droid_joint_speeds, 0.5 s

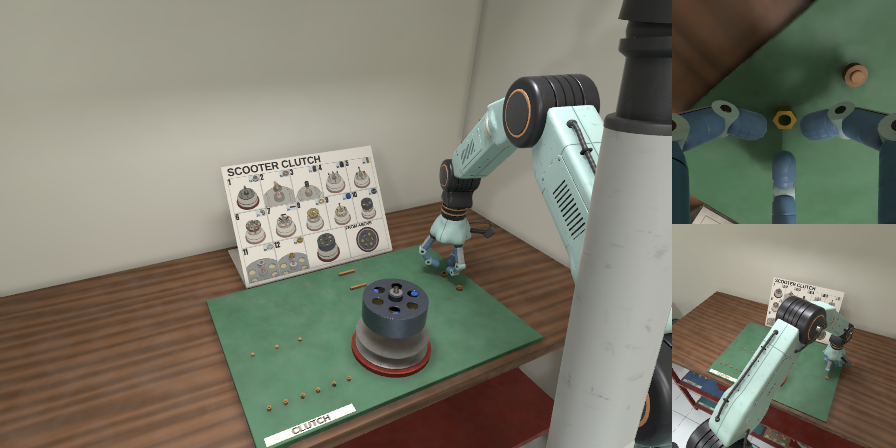R joints 17 43 84 3 46 -132, 536 -173 36, 0 0 -100, -38 92 0, 27, tips 0 -22 133, 18 11 133, -19 11 133. Torso joints 280. Base. Camera -172 471 654, 79 -38 -48, -42 -91 1

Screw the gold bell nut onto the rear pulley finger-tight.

[0.00, 0.06, 0.00, 0.00, -0.07, -0.03, 0.88, 0.000, 0.010, -0.001, -0.010, -0.006, 0.000, 0.008, -0.006, 0.000, 0.000, 0.000, 0.000, 0.000]
